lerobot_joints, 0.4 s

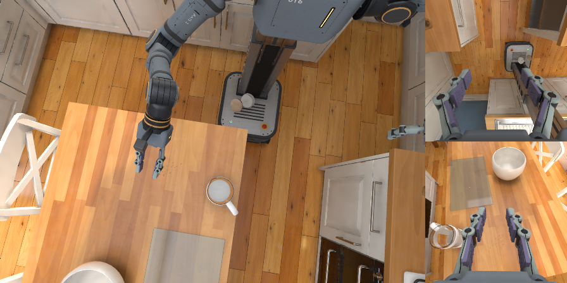R joints 24 39 119 27 -90 25, 596 -356 1315, 75 -15 -64, -20 -98 0, 37. L joints 0 135 118 132 -70 21, 402 338 1339, 0 0 -100, 0 -100 0, 87. Torso joints 927. Camera 625 -173 2062, -17 -3 -98, -16 99 0
{"right_j1.pos": 24.1, "right_j2.pos": 39.2, "right_j3.pos": 118.9, "right_j4.pos": 26.8, "right_j5.pos": -90.4, "right_j6.pos": 25.5, "right_grip.pos": 35, "left_j1.pos": -0.4, "left_j2.pos": 135.3, "left_j3.pos": 118.1, "left_j4.pos": 131.5, "left_j5.pos": -70.1, "left_j6.pos": 20.6, "left_grip.pos": 82, "t1.pos": 926.6}

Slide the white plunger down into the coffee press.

{"right_j1.pos": 15.7, "right_j2.pos": 47.7, "right_j3.pos": 124.0, "right_j4.pos": 33.6, "right_j5.pos": -73.1, "right_j6.pos": 27.9, "right_grip.pos": 48, "left_j1.pos": -0.7, "left_j2.pos": 135.5, "left_j3.pos": 117.9, "left_j4.pos": 131.7, "left_j5.pos": -70.0, "left_j6.pos": 20.4, "left_grip.pos": 71, "t1.pos": 926.6}
